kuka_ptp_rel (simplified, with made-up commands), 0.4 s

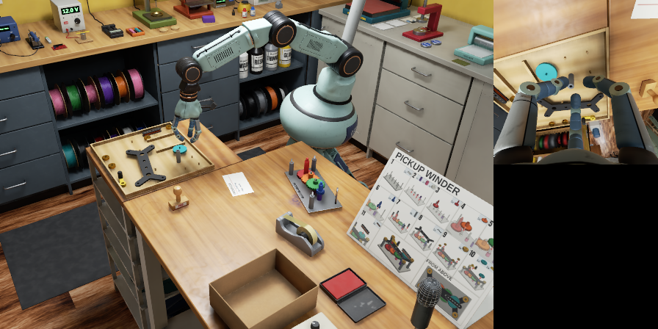R joints 123 61 56 10 64 -53, -401 -580 913, -3 -8 -100, 27 -96 6, 26, tips 0 -21 146, 19 11 146, -18 10 146. Torso joints 233. Base. Camera 481 -1831 1824, -38 74 -56, 89 46 1

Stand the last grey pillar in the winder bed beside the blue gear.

PTP_REL {A1 0.81, A2 6.58, A3 -9.42, A4 -0.41, A5 2.90, A6 0.00}
GRIP(26.7)
